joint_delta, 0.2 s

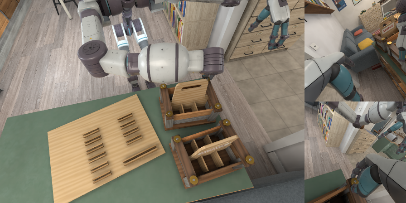R joints 129 8 -88 74 123 -72 -58, 716 232 913, -1 0 -100, -49 87 1, 17, tips 18 38 153, 35 74 154, 9 76 154. L joints 83 72 -13 110 72 -93 24, 680 499 1045, 0 0 -100, -100 -1 0, 119, tips 21 14 152, 30 -130 154, 6 -130 154. Torso joints 280. Camera 1088 -155 1523, -49 11 -86, 34 94 -7

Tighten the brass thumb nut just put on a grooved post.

R530551460601445647714485t509528491i496487496m499487495 L501501501501501498500500 T499
